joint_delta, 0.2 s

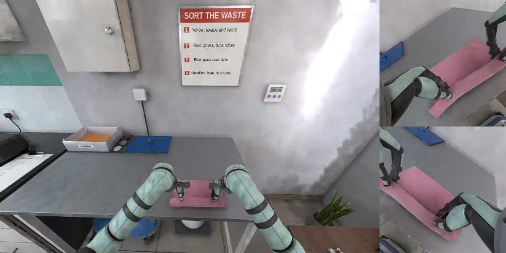R joints 27 16 -21 109 66 -121 85, 438 -95 50, -27 25 -93, 96 1 -28, 0, tips 13 30 105, 18 42 105, 3 42 106. L joints 32 14 -28 105 64 -120 92, 440 49 50, -27 -25 -93, -96 -1 28, 0, tips 14 -32 106, 19 -43 106, 3 -43 108. Torso joints 332. Base. Head 1 27. Camera 108 2 598, 87 2 -50, 2 -100 0

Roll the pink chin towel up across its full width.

R544490516428580440533500t502519492i498488495m501492495 L535488524433574456514500t499483495i498510496m501509495 B500500500 E501500
